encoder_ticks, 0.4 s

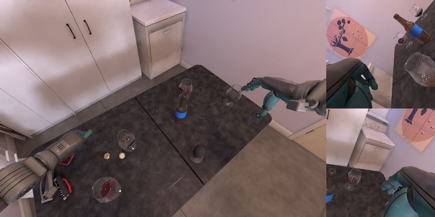R joints -4 70 36 141 67 -94 51, 405 -366 373, 14 8 -99, 96 -25 11, 96, tips 15 -12 123, 21 106 124, 4 106 125, -13 107 122. L joints 54 81 -72 127 50 -19 5, 508 230 194, 49 -8 -87, -52 77 -36, 28, tips 16 -17 106, 16 -77 107, 6 -43 74, -10 -40 66. Torso joints 480. Base. Camera 229 -19 723, 55 -15 -82, -27 -96 0
1997,2840,2453,3651,2806,974,2630,96,15,-12,123,21,106,124,4,106,125,-13,107,122,2661,2968,1230,3488,2622,1826,2107,28,16,-17,106,16,-77,107,6,-43,74,-10,-40,66,480,0,0,2048

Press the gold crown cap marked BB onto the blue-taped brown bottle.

1997,2839,2454,3651,2806,974,2630,96,15,-12,123,21,106,124,4,106,125,-13,107,122,2729,2865,1128,3356,2880,1710,1916,28,16,-16,107,16,-76,107,6,-43,75,-10,-40,66,480,0,0,2048
